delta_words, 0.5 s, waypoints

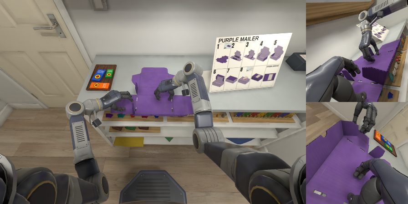R 65 599 446, 0 100 1, -99 0 12, 42, tips 16 18 124, 24 75 125, 6 75 125, -10 41 63, -21 40 57. L -139 563 381, 49 83 27, -61 54 -58, 46, tips 15 -16 124, 24 -78 126, 6 -78 125, -10 -40 66, -21 -39 60. Base. Head 0 55. Camera 1416, 0 82 57, 100 0 0

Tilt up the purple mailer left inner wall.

R down 13 near 2 tipaway 0 close 2t499502500i500501500m500499500r500500501l500500501 L left 43 down 16 near 27 tipaway 11 ccw 17 tipright 1 open 1t500500500m500500500r500500500l500500500 B500500500
